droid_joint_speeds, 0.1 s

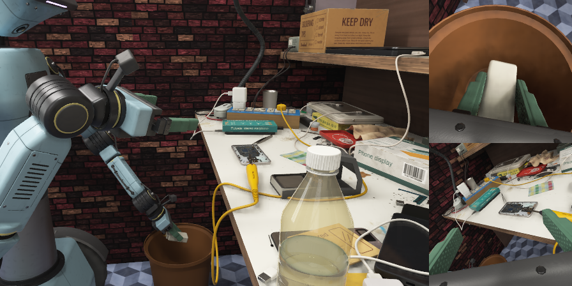R joints 17 36 24 123 -94 74 -6, 450 -302 910, 71 68 -18, 63 -73 -25, 110. L joints 26 25 -74 57 -9 -35 -91, 460 241 303, 60 8 -80, 13 -99 0, 39. Torso joints 48. Camera 457 -908 1027, 12 95 -29, 99 -13 0

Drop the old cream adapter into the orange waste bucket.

[0.00, 0.00, 0.00, 0.01, 0.00, 0.00, 0.01, 0.00, 0.04, -0.42, 0.05, -0.86, -0.29, 0.44, 0.21, 0.99, 0.000]
